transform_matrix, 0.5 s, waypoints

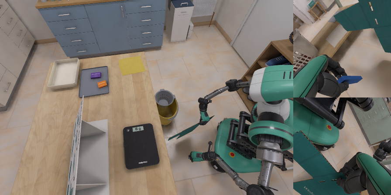R 442 45 444, 14 22 -97, -84 55 0, 0, tips 15 38 124, 20 50 125, 4 50 125, -12 51 120, -28 48 109. L 408 337 356, -2 0 -100, -97 -23 2, 9, tips 15 -33 124, 21 -58 126, 4 -57 126, -12 -50 122, -27 -52 109. Base. Camera 634 725 1657, 26 -49 -83, -90 -44 -2
right matrix: -0.527 -0.838 0.144 0.442 -0.809 0.546 0.217 0.045 -0.261 -0.002 -0.965 0.444; gripper: 0.000; thumb: 0.015 0.038 0.124; index: 0.020 0.050 0.125; middle: 0.004 0.050 0.125; ring: -0.012 0.051 0.120; little: -0.028 0.048 0.109
left matrix: 0.235 -0.972 -0.024 0.408 -0.972 -0.235 -0.004 0.337 -0.002 0.024 -1.000 0.356; gripper: 0.009; thumb: 0.015 -0.033 0.124; index: 0.021 -0.058 0.126; middle: 0.004 -0.057 0.126; ring: -0.012 -0.050 0.122; little: -0.027 -0.052 0.109
base: 0.000 0.000 0.000

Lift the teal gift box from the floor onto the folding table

right matrix: -0.527 -0.838 0.144 0.440 -0.809 0.546 0.217 0.041 -0.261 -0.002 -0.965 0.451; thumb: 0.017 0.066 0.111; index: 0.020 0.032 0.117; middle: 0.005 0.042 0.121; little: -0.027 0.048 0.108
left matrix: 0.000 -1.000 0.000 0.417 -1.000 0.000 0.001 0.334 -0.001 0.000 -1.000 0.356; gripper: 0.000; thumb: 0.015 -0.041 0.122; index: 0.021 -0.052 0.124; middle: 0.004 -0.053 0.125
